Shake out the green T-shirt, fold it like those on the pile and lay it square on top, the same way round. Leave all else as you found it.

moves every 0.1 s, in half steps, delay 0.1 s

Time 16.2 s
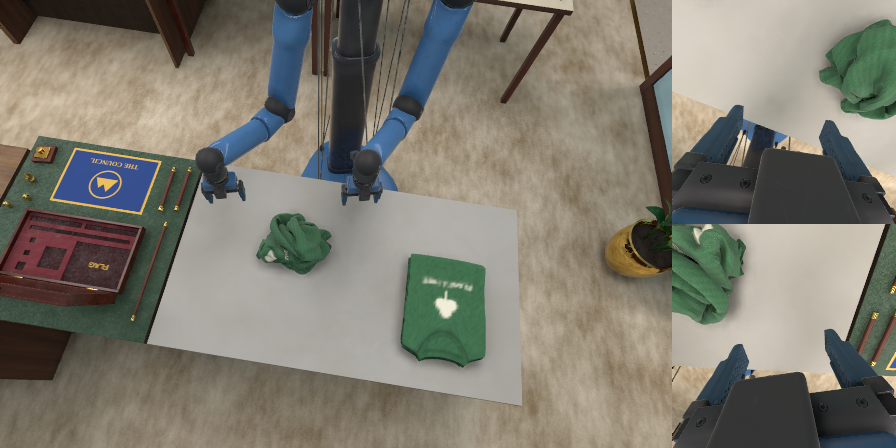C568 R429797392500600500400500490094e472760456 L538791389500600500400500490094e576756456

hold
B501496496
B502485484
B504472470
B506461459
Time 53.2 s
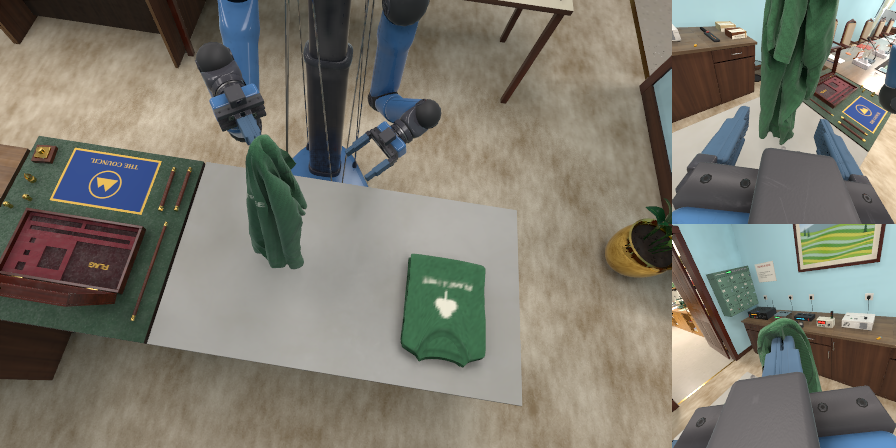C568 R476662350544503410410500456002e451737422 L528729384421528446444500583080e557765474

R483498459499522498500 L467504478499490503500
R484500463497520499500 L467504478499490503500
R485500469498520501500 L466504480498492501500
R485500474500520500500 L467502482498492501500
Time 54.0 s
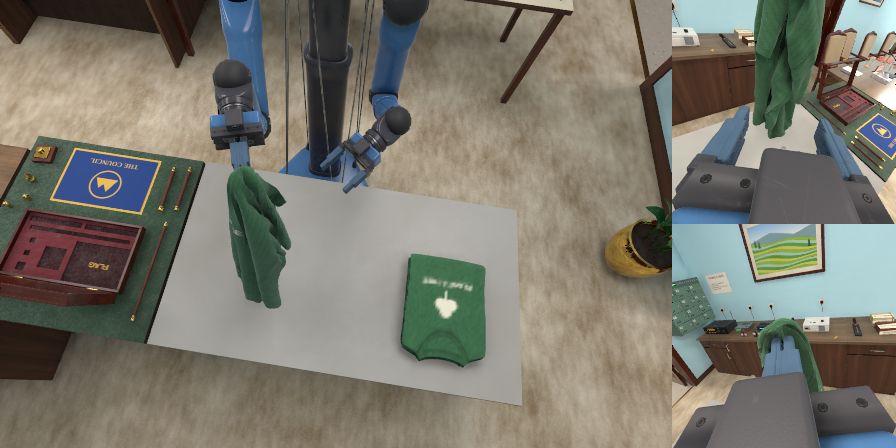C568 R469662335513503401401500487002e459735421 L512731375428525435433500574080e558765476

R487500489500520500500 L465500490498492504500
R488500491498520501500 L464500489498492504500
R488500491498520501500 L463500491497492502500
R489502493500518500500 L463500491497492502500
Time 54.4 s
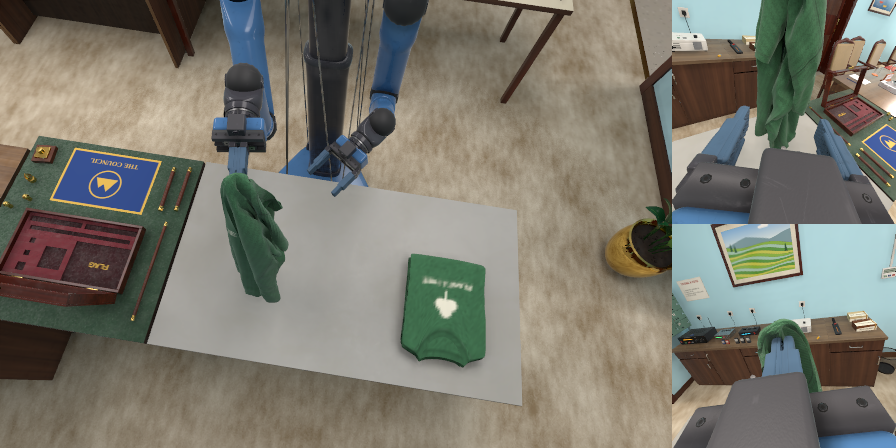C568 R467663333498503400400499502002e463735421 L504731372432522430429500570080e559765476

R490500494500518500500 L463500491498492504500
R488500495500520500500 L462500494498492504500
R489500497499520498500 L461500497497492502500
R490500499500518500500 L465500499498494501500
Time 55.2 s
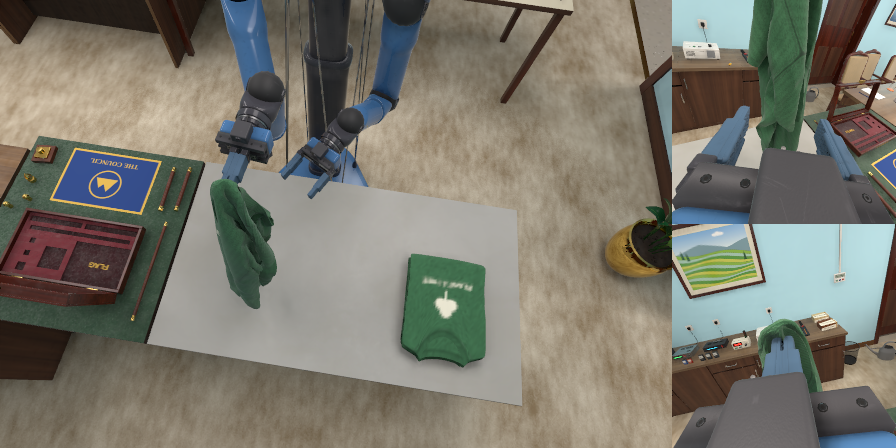C568 R462663331474503404404500526002e469733421 L489732370439518423422500562080e558765473

R501500502500502500500
hold
L500500500
hold
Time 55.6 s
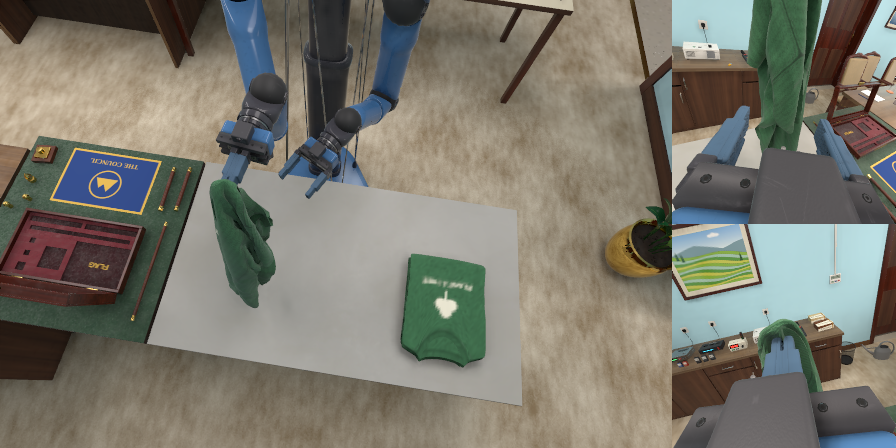C568 R462663331472503404404500528002e469733421 L488731370439517423422500562080e558765473

hold
hold
hold
hold
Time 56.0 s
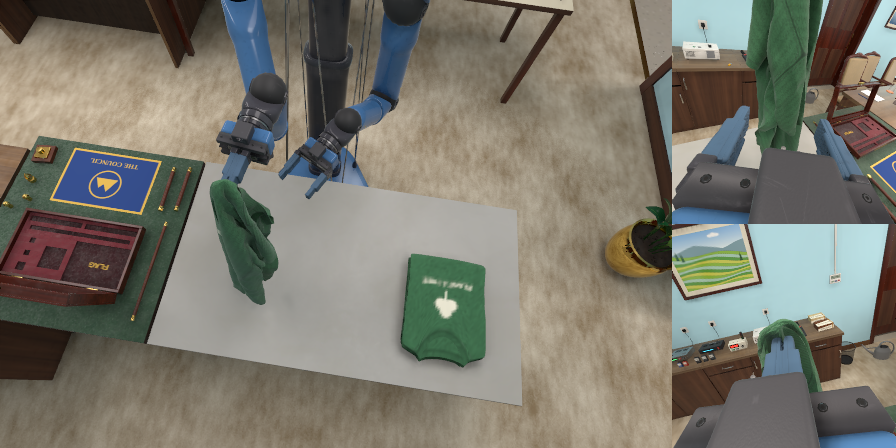C568 R462663331472503404404500528002e469733421 L488732370439517423422500562080e558765473

hold
hold
hold
hold
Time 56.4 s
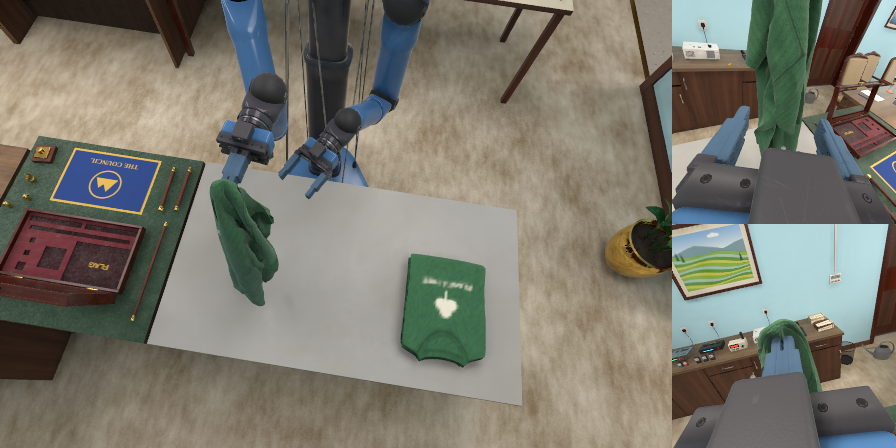C568 R462663331472503404404500528002e469733421 L488732370439517423422500562080e558765473

hold
hold
hold
hold
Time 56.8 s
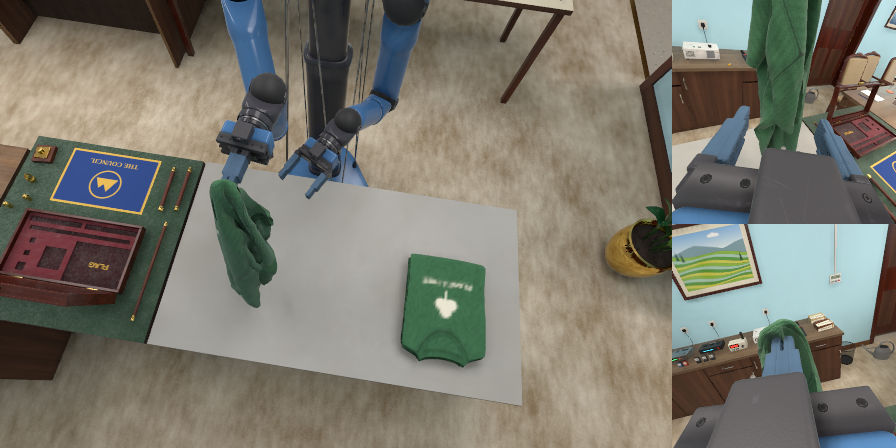C568 R462663331472503404404500528002e469733421 L488732370439517423422500562080e558765473

hold
hold
hold
hold
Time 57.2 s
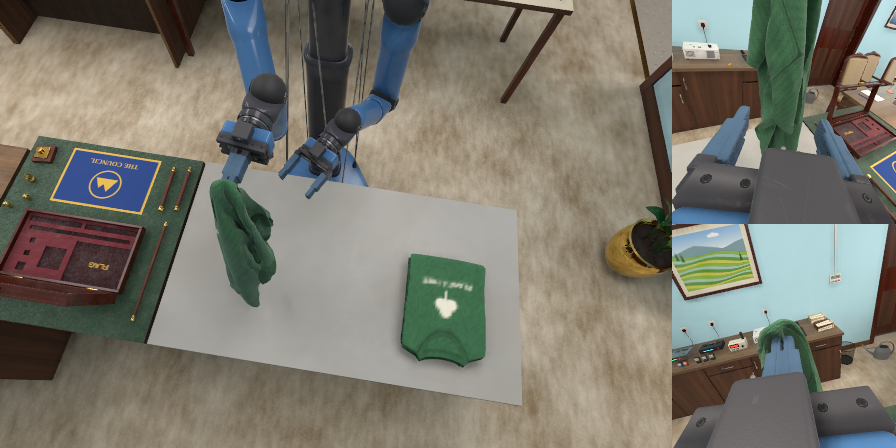C568 R462663331472503404404500528002e469733421 L488732370439517423422500562080e558765473

hold
hold
hold
hold
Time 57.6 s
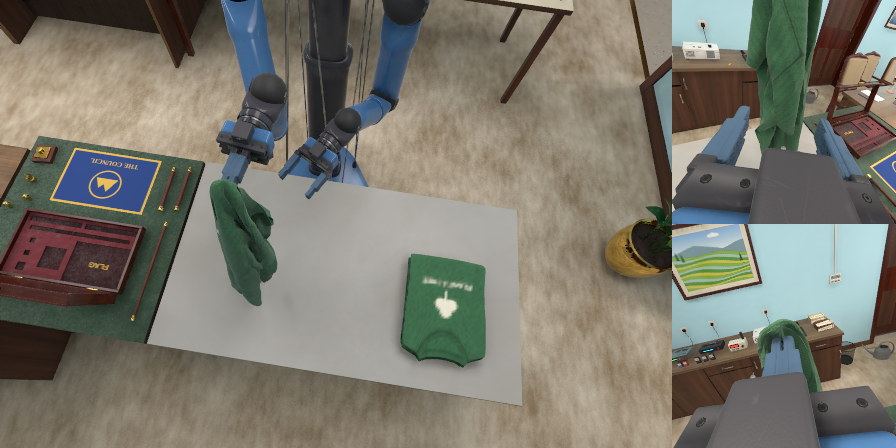C568 R462663331472503404404500528002e469733421 L488732370439517423422500562080e558765473

hold
hold
hold
hold
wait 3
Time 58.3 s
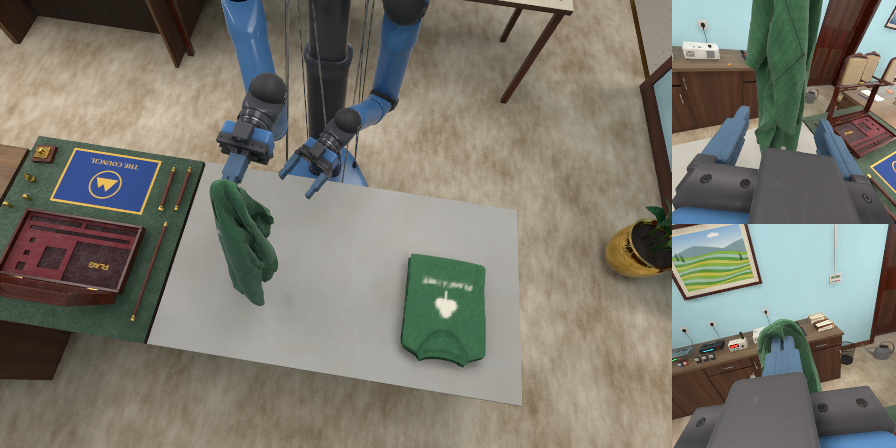C568 R462663331472503404404500528002e469733421 L488732370439517423422500562080e558765473

hold
hold
hold
hold
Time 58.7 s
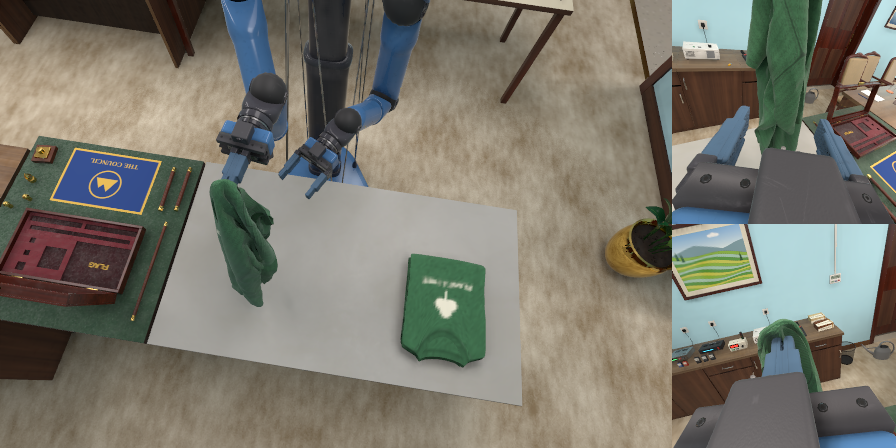C568 R462663331472503404404500528002e469733421 L488732370439517423422500562080e558765473

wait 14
L495490496500498500500
L488480491498496501500
L477470483498494501500
L469464474498492501500
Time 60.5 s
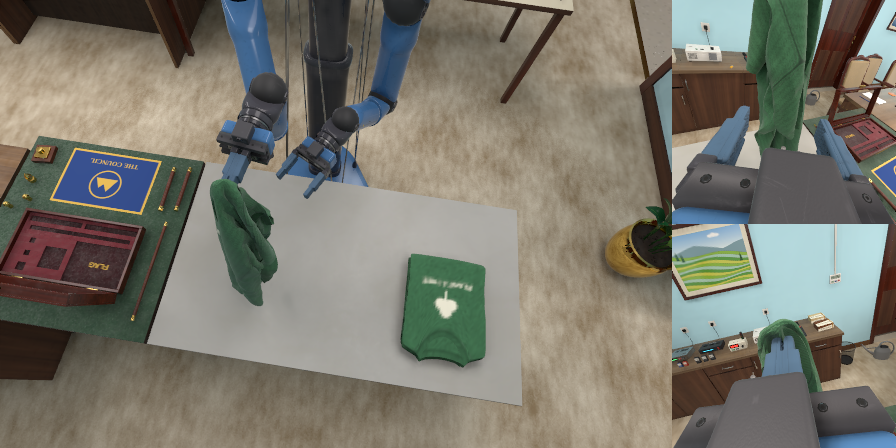C568 R462663331472503404404500528002e469733421 L485728367441516421420500560080e555765468

L465462467497490499500
L465466462497490499500
L465474458497490502500
L466484457497492502500
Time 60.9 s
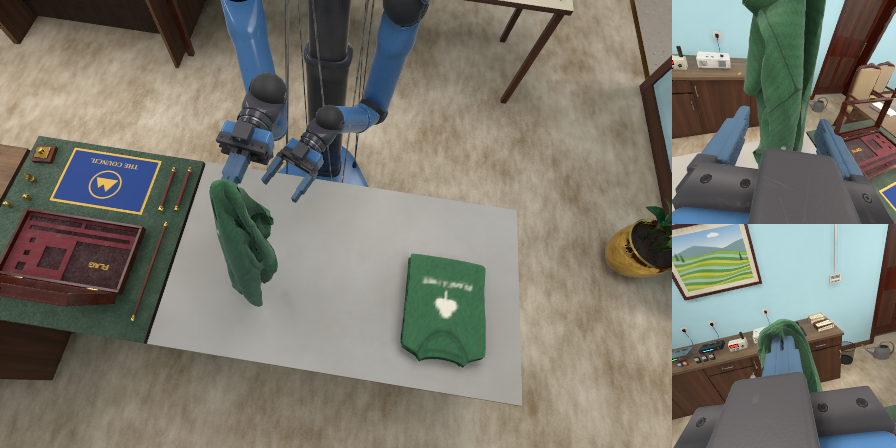C568 R462663331472503404404500528002e469733421 L478721360446515417416501554080e548763459

L469490458498496501500
L473494460
L479498468
L487500477
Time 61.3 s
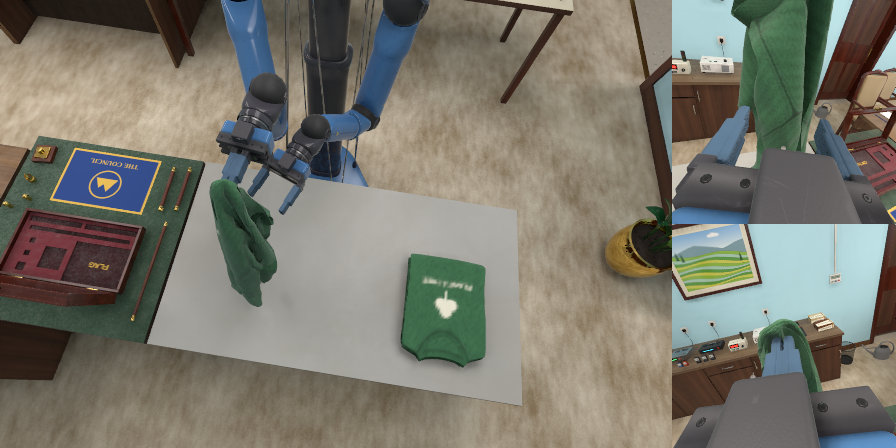C568 R462663331472503404404500528002e469733421 L471719350449514415415500552080e540760450

hold
L500498500
L501498502
hold
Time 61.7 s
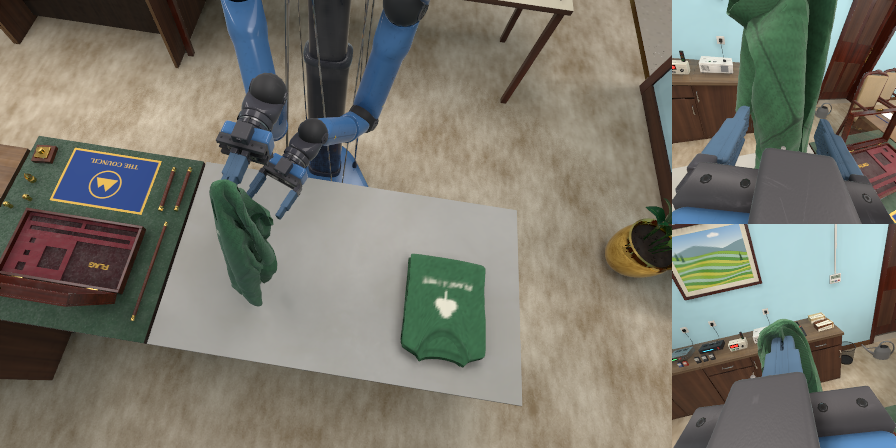C568 R462663331472503404404500528002e469733421 L470719348449514415415500552080e540760449

hold
L500500500
L499500498
L496500493
L493500488
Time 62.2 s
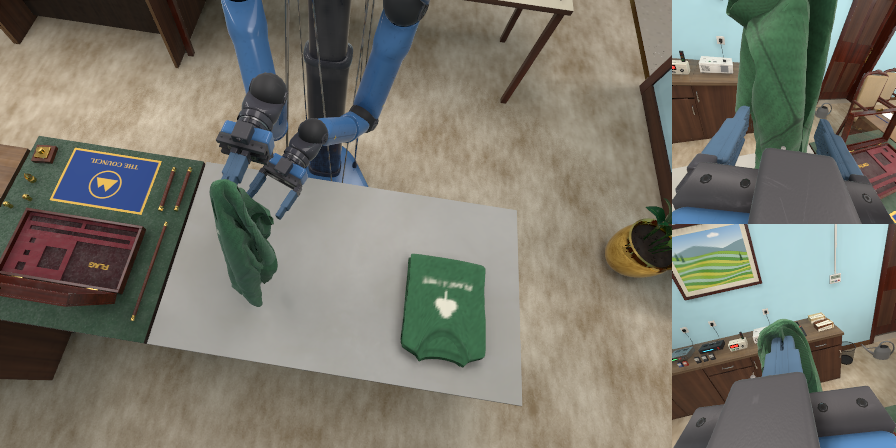C568 R462663331472503404404500528002e469733421 L470719348449514415415500552080e539759448

L487500482
L483502475
L482502473
L484502477
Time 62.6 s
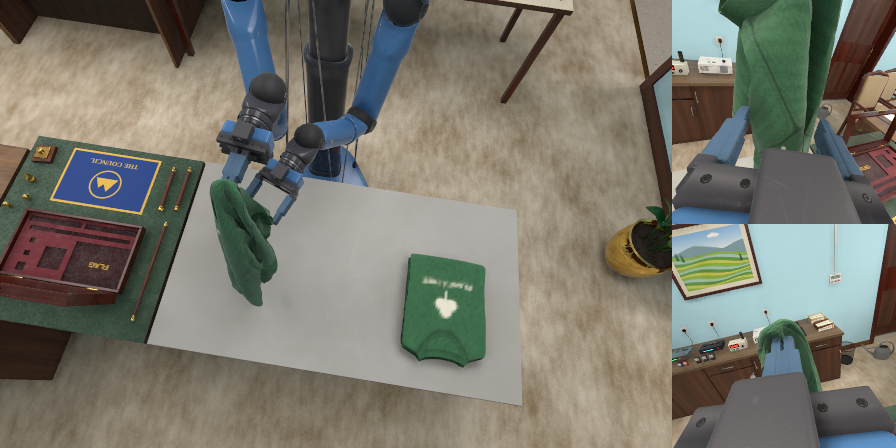C568 R462663331472503404404500528002e469733421 L467720343449514415415500552080e537758444

L490502483
L494498490
hold
hold
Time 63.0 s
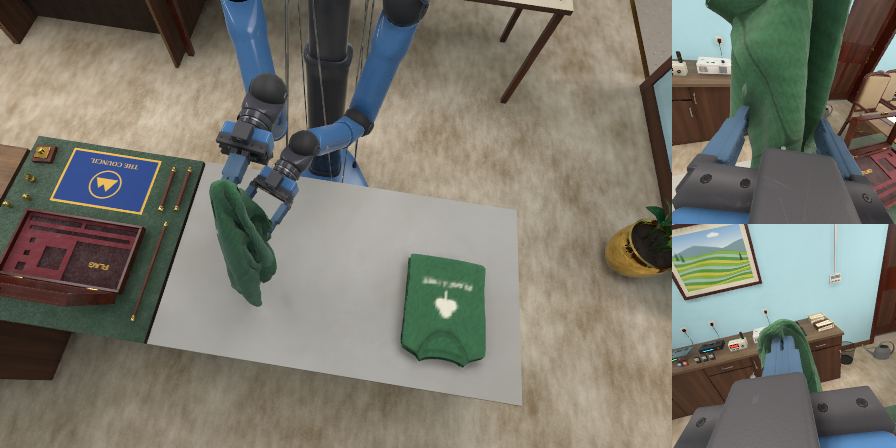C568 R462663331472503404404500528002e469733421 L465720339449514415415500552080e535757442

hold
hold
L500500500
hold
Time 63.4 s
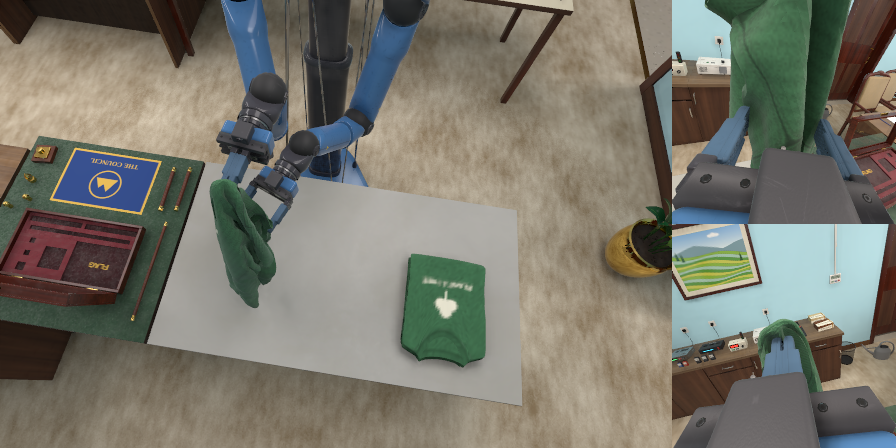C568 R462663331472503404404500528002e469733421 L465720339449514415415500552080e535757442

hold
hold
hold
hold
hold
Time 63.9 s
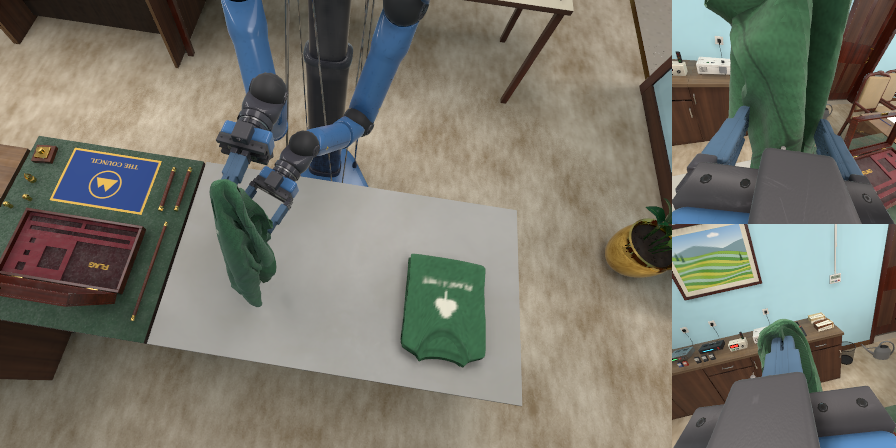C568 R462663331472503404404500528002e469733421 L465720339449514415415500552080e535757442

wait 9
L501498502500500500490
L501498502500500500490
L500500500500500500490
hold
hold
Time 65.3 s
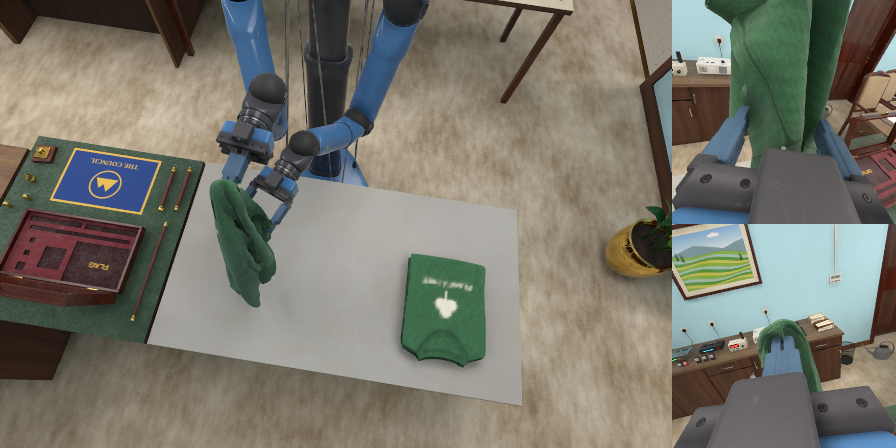C568 R462663331472503404404500528002e469733421 L465720339449514415415500552073e535757442

L501498502500500500490
L499498503500500500490
L499500503500500500490
L500500500500500500490
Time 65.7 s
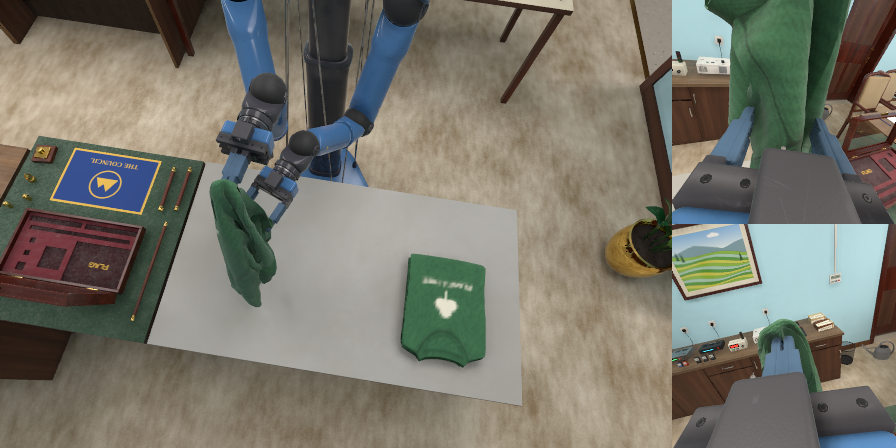C568 R462663331472503404404500528002e469733421 L465720340449514415415500552060e535757442

L500498500500500500490
L501498502500500500490
L501498502500500500490
L500500500500500500490
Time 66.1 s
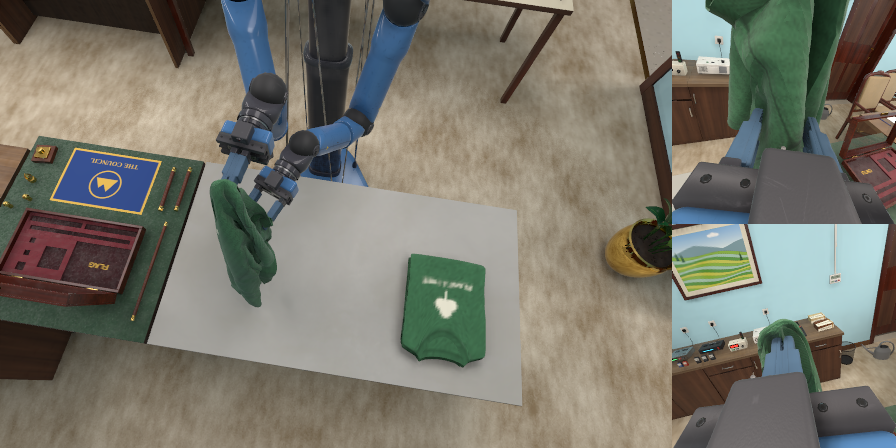C568 R462663331472503404404500528002e469733421 L465720340449514415415500552050e535757442

L500500500500500500490
L501498502500500500490
L501498502
L500500500500500500490
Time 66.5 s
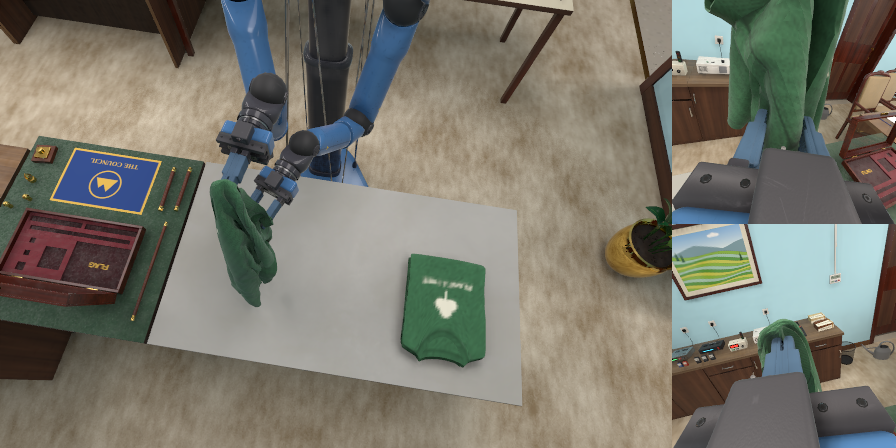C568 R462663331472503404404500528002e469733421 L465720339449514415415500552040e535757442

L500500500500500500490
L501498502500500500490
L501498502500500500490
L498500501500500500490
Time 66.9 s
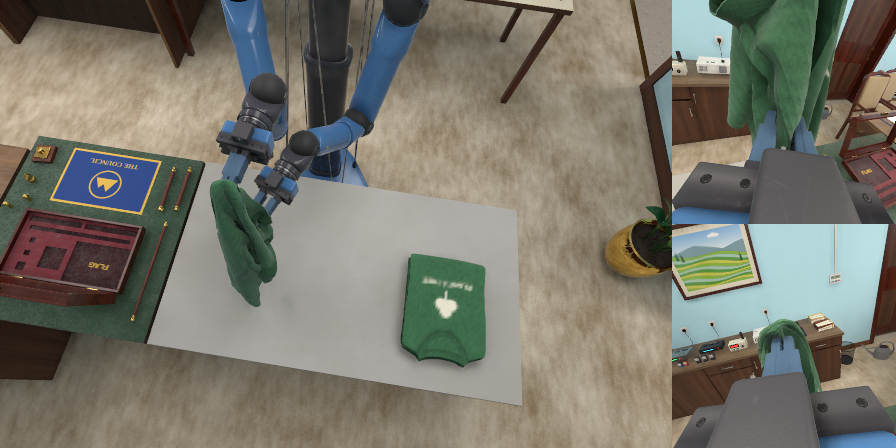C568 R462663331472503404404500528002e469733421 L465720339449514415415500552020e535757442

L498500501500500500490
L501498502500500500495
L501498502500500500495
hold
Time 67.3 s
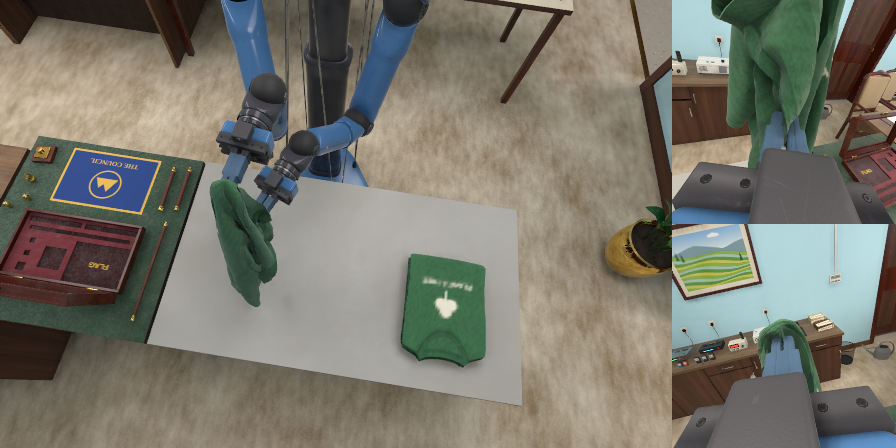C568 R462663331472503404404500528002e469733421 L465720340449514415415500552007e535757442

hold
hold
hold
hold
hold
